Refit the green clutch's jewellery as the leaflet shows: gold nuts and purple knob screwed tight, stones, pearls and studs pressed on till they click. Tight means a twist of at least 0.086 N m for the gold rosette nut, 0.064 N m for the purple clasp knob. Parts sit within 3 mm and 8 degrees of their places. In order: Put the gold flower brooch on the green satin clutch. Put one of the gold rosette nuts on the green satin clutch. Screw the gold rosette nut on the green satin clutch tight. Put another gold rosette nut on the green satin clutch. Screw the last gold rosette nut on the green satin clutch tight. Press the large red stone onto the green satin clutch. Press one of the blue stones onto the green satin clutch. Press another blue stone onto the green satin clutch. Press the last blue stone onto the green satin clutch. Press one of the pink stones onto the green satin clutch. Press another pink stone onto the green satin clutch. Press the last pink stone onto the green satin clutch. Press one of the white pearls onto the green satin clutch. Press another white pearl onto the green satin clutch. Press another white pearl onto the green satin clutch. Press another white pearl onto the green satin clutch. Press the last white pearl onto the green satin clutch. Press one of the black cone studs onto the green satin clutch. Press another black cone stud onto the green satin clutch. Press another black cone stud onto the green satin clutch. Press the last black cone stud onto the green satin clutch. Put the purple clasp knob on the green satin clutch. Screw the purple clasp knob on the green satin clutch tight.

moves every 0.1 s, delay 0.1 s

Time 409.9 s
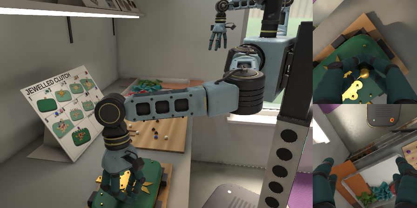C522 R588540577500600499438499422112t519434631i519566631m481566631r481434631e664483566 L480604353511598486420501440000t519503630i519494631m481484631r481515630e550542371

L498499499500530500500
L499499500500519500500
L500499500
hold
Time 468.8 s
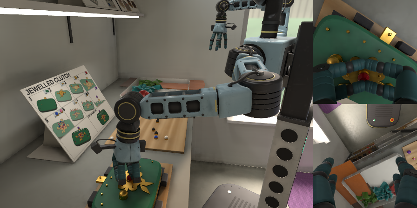C522 R589540578499600499438499422112t519434631i519566631m481566631r481434631e664484566 L476608371488599495467500594000t519505608i519495608m481495602r481505602e558543369

L500487498t500496498i500506496
Lt500496498
Li500506497m500501500r500498500
Lt500496498i500505497r500499500
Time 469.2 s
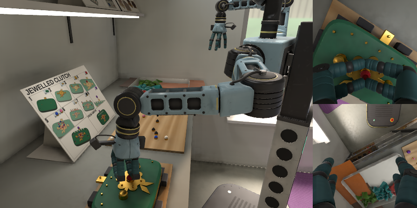C522 R588540577500600499438499422112t519434631i519566631m481566631r481434631e664484566 L476604370487599495466500594000t519505609i519494609m481494606r481506606e559542368

hold
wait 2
L501493504t500497498
L501487509t500501499i500501498m500498501r500502501
L499484520500501500500t500508500i500493500m500492502r500508502e497500501
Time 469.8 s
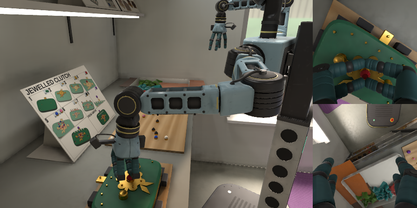C522 R588540577500600499438499422112t519434631i519566631m481566631r481434631e664484566 L476604370487599495466500594000t519505609i519494609m481493607r481507607e559542368

L497484531500502500500t500511500i500488500m500488502r500512502e495501501
L495486546500505500500t500511500i500488500e487500503
L494489557500507500500t500507500e482499504
L494492565500508500500e479498505
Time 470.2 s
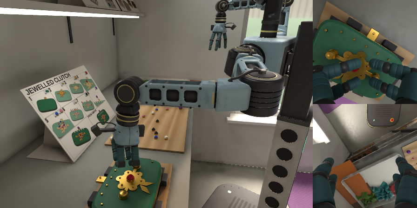C522 R588540577500600499438499422112t519434631i519566631m481566631r481434631e664483566 L475599378486599495468501595015t519516609i519485609m481484609r481516609e558542369

L495496568500508500500
L494498568500508500500
L493500568501508500500
L493501568501509500500
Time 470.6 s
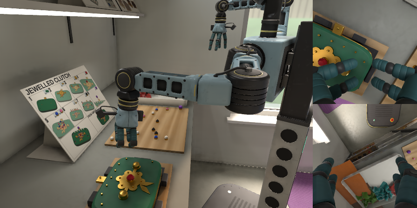C522 R588540577500600499438499422112t519434631i519566631m481566631r481434631e664483566 L472597399486599495477501597022t519519609i519481609m481481609r481519609e550541371

L494502568501509500500
L494503567501509500500
L494503566501508500500
L494504566501508500500
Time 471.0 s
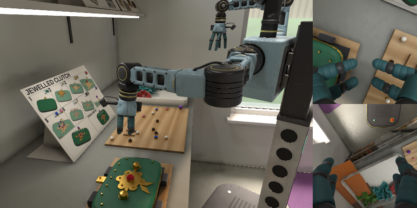C522 R588540577500600499438499422112t519434631i519566631m481566631r481434631e664483566 L470598421486599497486501599022t519519609i519481609m481481609r481519609e537539376

L494505567501508500500
L494505567501509500500
L494505568501509501500
L493506568501509501500
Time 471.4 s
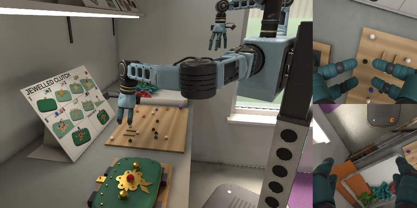C522 R588540577500600500438499422112t519434631i519566631m481566631r481434631e664483566 L467599443486599498495501600022t519519609i519481609m481481609r481519609e524538386

Re500500500 L493508569500508501500e464496549
L493510568500508501500e467496552
L493511567500508501500
L494513565501509501500
